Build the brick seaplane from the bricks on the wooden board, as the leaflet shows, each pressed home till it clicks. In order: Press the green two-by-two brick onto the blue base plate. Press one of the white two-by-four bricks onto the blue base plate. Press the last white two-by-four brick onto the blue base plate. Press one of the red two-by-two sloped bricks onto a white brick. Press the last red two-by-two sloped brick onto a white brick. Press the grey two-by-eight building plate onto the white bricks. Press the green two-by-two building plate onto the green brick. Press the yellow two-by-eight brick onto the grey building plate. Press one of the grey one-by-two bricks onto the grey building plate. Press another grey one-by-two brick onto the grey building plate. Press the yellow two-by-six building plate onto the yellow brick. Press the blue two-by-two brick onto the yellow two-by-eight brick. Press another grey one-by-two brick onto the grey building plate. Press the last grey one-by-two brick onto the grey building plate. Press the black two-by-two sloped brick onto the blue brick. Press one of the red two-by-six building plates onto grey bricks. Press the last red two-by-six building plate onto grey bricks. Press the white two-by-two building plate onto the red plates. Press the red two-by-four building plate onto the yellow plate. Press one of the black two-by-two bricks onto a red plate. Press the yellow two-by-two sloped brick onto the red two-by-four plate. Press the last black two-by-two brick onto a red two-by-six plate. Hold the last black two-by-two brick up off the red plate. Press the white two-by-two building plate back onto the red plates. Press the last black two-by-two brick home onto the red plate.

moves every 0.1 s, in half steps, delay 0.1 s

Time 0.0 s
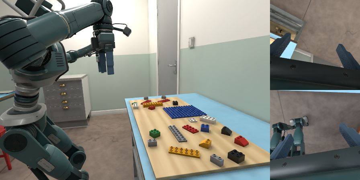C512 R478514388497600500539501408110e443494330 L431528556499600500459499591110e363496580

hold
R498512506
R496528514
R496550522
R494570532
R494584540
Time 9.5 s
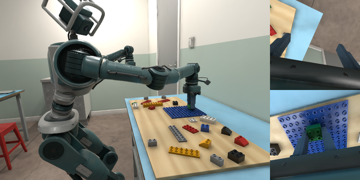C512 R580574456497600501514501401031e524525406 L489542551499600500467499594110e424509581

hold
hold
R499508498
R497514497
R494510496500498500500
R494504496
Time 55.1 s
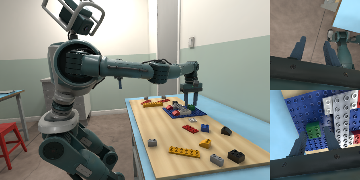C512 R578571457501600503402501482042e526519404 L468565566501600499517499401043e393506578

R445480536500450500500
R434492541498440501500e499510496
R432498542499438503500
R431500546501436502500
R429500547500436500500
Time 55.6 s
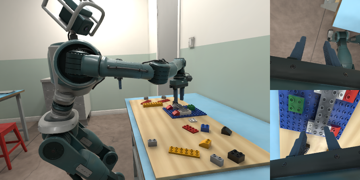C512 R562567467499600502423501437042e526519402 L468565566501600499517499401043e393506578

R429504545500436500500
R429510541499436503500
R430512543499436503500
R431510545500436500500
R438510542500442500500
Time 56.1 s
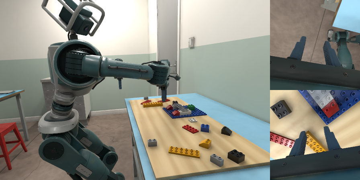C512 R543569479498600501474500403042e525520407 L468565566501600499517499401043e393506578

R447512537501448502500
R458516527501460502500
R474516515500474500500
R486510509500486500500
hold
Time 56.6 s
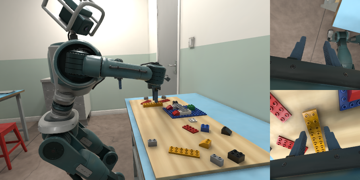C512 R532572487498600500513500401042e524522413 L468565566501600499517499401043e393506578

hold
hold
R501516497
R503532497
R501530497
R502518499500500500460
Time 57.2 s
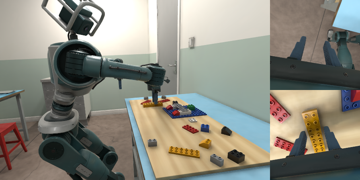C512 R532576487497600500513500401042e523524413 L468565566501600499517499401043e393506578

R502506499500500500460
R500502500500500500463
hold
R500496500
R504476494
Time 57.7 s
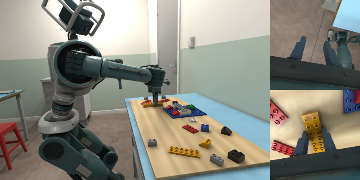C512 R533578487497600500513500401031e523525413 L468565566501600499517499401043e393506578

R516456486
R543452466500498500500
R569458447
R589470432
R591484427500498500500
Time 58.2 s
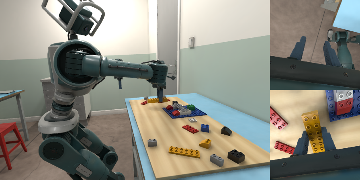C512 R542569480497600500514500401031e525519407 L468565566501600499517499401043e393506578

R595488426
R596490427500498500500
R581498439
R562506452
R538510468
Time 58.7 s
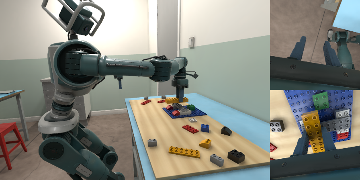C512 R567566460496600501515501401031e527516397 L468565566501600499517499401043e393506578

R520510483
R508508493
hold
R500500500
hold
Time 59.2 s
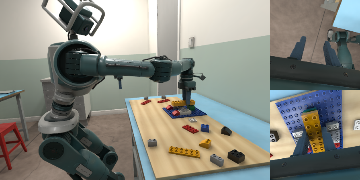C512 R573568455497600500515501401031e527516396 L468565566501600499517499401043e393506578

R500500500
R501506502499498498500
R501514504
R500512506500498500500
R502504506
R503500503
R502500499
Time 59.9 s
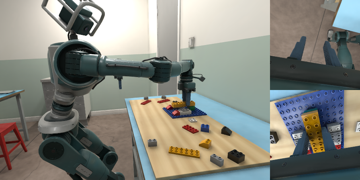C512 R573570456498600500517500401031e527517397 L468565566501600499517499401043e393506578

R497502499
R494502500
R497504499
R502508499
R504524499
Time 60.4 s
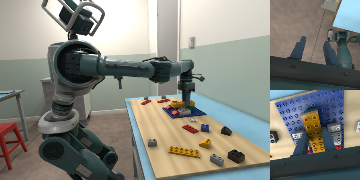C512 R572570456498600500517501401031e527517397 L468565566501600499517499401043e393506578

R504540499
R503542497
R503538497
hold
hold
R501518497
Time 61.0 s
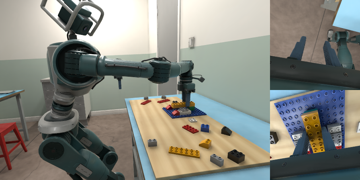C512 R573571456498600501517501401031e526517397 L467565566502600500517499401043e393506578

R499504498498500501514
R499500498498500501512
R499498498
hold
R500494500
